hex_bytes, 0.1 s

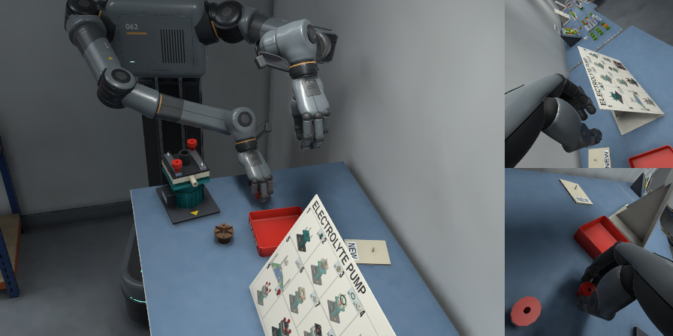R 44 1039 1339, 0 100 1, 44 1 -90, 20, tips 17 28 123, 25 64 125, 6 64 124, -13 40 64. L 130 700 1105, 0 100 1, -34 -1 94, 24, tips 17 -26 124, 25 -67 124, 6 -67 124, -13 -41 66. Base. Camera 1066, 1 58 82, 100 -2 0

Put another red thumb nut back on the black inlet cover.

8028007748017FF7D5F3C8008008007F37F27FF8007EE7FC8008007F0800800800800800800BEC800800800800800800800800800800800800800800800
